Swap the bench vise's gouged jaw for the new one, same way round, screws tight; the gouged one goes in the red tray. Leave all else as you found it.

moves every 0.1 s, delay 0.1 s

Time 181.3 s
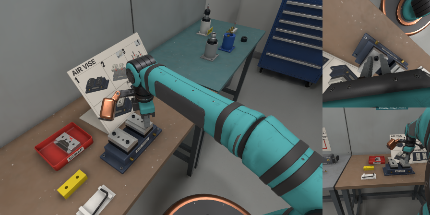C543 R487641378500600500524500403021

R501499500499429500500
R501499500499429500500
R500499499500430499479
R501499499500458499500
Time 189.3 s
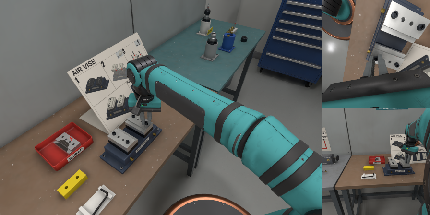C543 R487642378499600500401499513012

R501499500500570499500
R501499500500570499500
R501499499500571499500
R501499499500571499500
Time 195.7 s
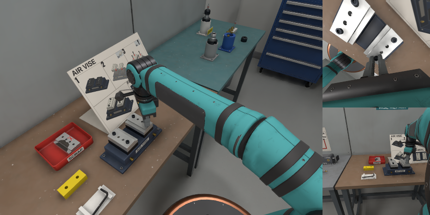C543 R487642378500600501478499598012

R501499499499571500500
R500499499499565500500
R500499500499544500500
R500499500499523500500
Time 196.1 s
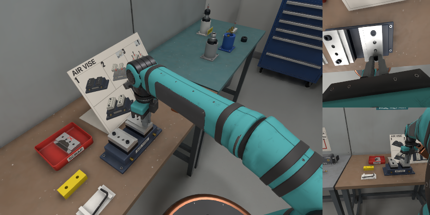C543 R487642378500600501553499585013

hold
hold
R501499499
R501499499500500500514
R501499499500500500512
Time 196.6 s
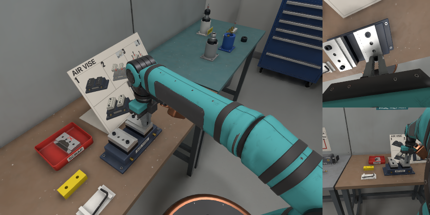C543 R487642378500600500563500578012

hold
hold
hold
R502493498
R504484496
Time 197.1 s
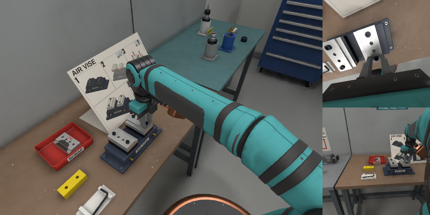C543 R487642377500600500563500578024

R511481486
R520485474
R529492462
R533496457
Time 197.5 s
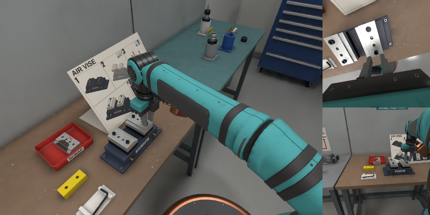C543 R489637374500600500563500578024

R526498466
R516499480
hold
R502499498500500500500
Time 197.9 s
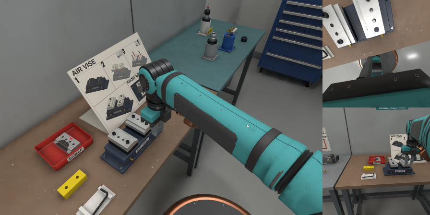C543 R498636362500600500563500578024

hold
hold
R486498481504479505503
R472498462508459509500
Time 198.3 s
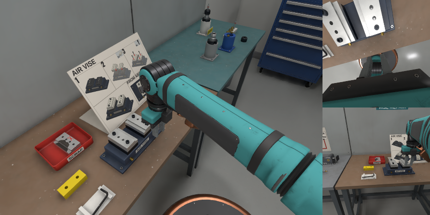C543 R498636362500600500563500578024

R463496447512444512494
R462496444514443511493
R464498448515447510500
R465500452516452508500
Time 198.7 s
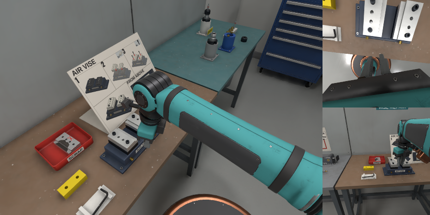C543 R488636348488599508518494598020

R467503454516456507500
R469506456515461506500
R471511458514465505500
R472515459513469504503
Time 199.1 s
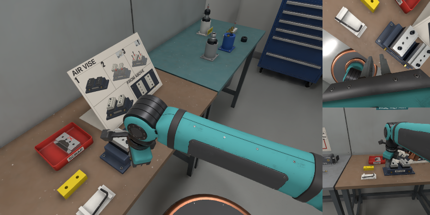C543 R477636333474595516468476592020

R472517459513471504500
R472517459514472503495
R472517460514472503494
R471521462514474502500
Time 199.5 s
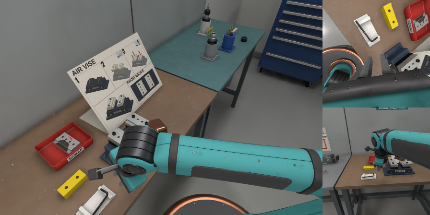C543 R468642320465591521441461571023

R471526467513476502504
R475531478510483501500
R480533491
R488526499
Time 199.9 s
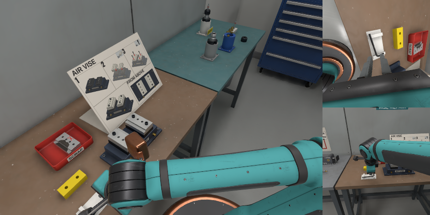C543 R459649309457587524425451545017

R494515501
hold
hold
hold
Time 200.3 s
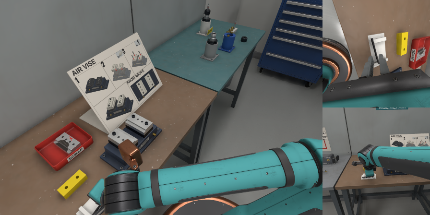C543 R456656309457587524424450542017

hold
R500500499500499500500
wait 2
R500499500
hold
R500499500500500500496
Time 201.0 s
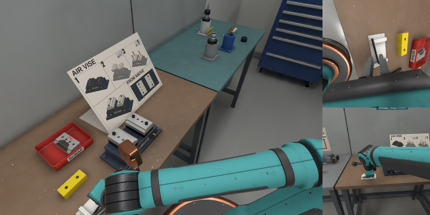C543 R456656309456587524424450542017

R498505501
R494512503
R492516504
R492515504
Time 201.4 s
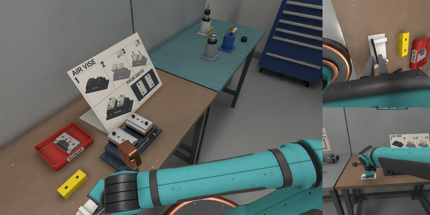C543 R454659309456587524424450542013

R495510503
R497506501
hold
R500501500
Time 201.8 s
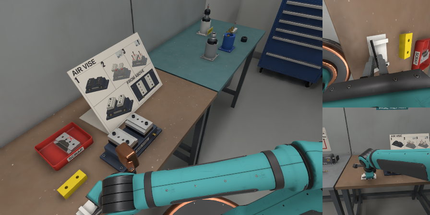C543 R453662310456587524424450542013

R500500500
R500500500500500500487
R500499500
hold
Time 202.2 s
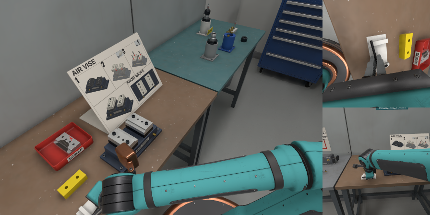C543 R452662310456587524424450542006

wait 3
R501485500
R502470502502499500500
R505454511508490498500
R507450520514483495500
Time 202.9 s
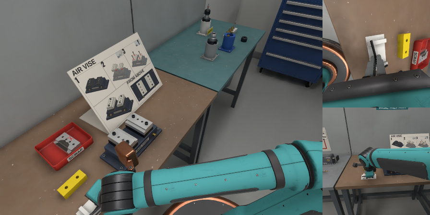C543 R452659310456587524424450541005

R507461520513483495500
hold
hold
hold
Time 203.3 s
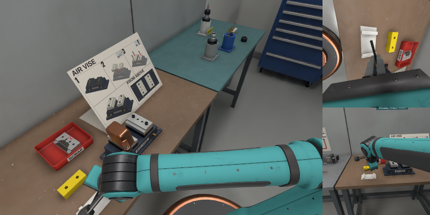C543 R454646316456586527416450522005

hold
hold
hold
R505479514510488496500
R510458529520476491500
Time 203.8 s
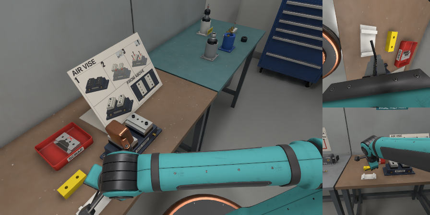C543 R455645316456585528416450520005

R515441542528467487500
R517439546530464485500
R518450550531463483500
R519464553532463481500
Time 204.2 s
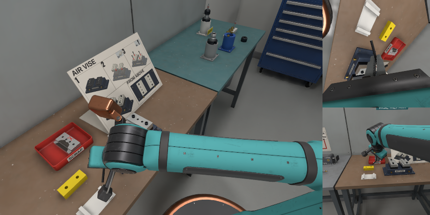C543 R459628329456582536410464475005

R519479557533463479500
R520489558534463478500
R521495559534464476500
R521497559533464475500
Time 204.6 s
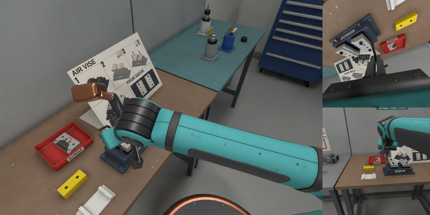C543 R465621347457577547427501432005

R521499560533465473500
R521500561532466472500
R522502561532467470500
R523504562532469469500
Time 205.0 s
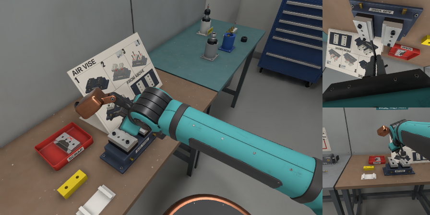C543 R471621364458571556460541418005

R522507561531471469500
R521511558529473470500
R519515551525477473500
R514522536517485481500
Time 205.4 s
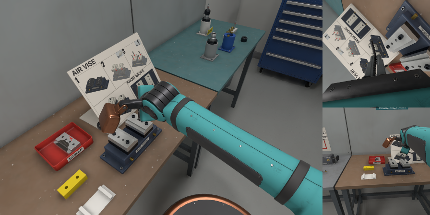C543 R479623386460563567514576436005

R508526520
R504521507503498496500
hold
hold
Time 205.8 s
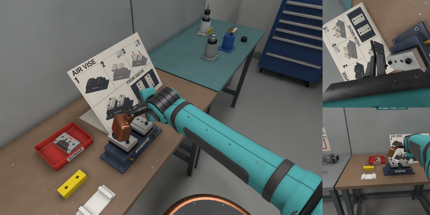C543 R481630393462560570529580447005

R500500500
hold
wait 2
R501502500
R501504500
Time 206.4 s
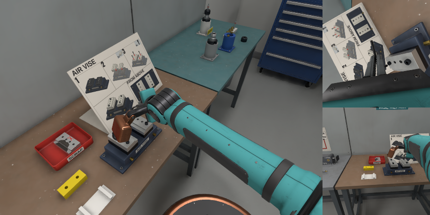C543 R481631393462561570530580447005

R501505500
R500504500
R500503501
hold
